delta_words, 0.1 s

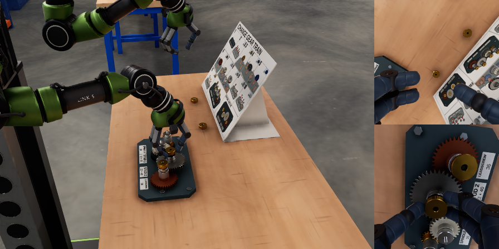R -61 613 841, 0 100 0, -94 0 -33, 22, tips 0 -23 146, 12 17 147, -12 17 147. L -29 447 1157, 0 100 0, 80 0 61, 38, tips 0 28 130, 12 -27 130, -12 -27 131. Base. Camera 698, -1 53 85, 100 2 0

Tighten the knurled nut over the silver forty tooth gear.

R away 1 cw 14 close 16t500509498i500497499m500494498 L right 0 close 1t500500500i500500500m500500500
